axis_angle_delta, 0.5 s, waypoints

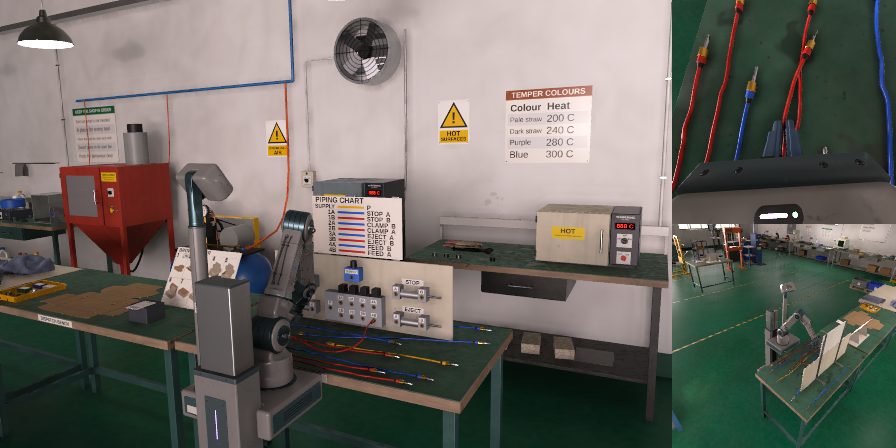R 428 222 851, -11 49 -87, 98 22 0, 5. Base. Camera -1316 -1062 1625, 85 50 -16, 50 -87 -3

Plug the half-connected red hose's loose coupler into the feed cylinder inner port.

position: 3.7 0.5 -1.0; rotation: -0.01 0.03 -1.00 4.6; gripper: 3.0
base: 0.0 0.0 -0.1
